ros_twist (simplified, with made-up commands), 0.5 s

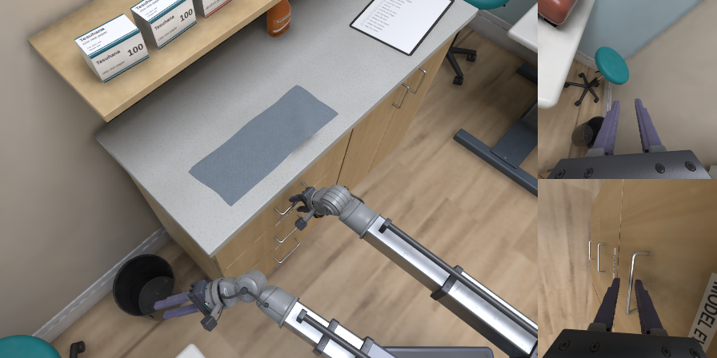R 631 480 739, 35 35 -87, 62 62 49, 27. L 306 814 844, -14 89 -43, 44 44 78, 27. Camera 130 550 1865, 46 1 -89, 0 -100 -1

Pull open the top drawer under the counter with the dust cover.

right_twist: {linear: {x: 0.001, y: 0.000, z: 0.001}, angular: {x: -0.01, y: 0.00, z: 0.00}}
right_gripper: {position: 0.000}
left_twist: {linear: {x: 0.000, y: 0.000, z: 0.000}, angular: {x: 0.00, y: 0.00, z: 0.00}}
left_gripper: {position: 0.027}
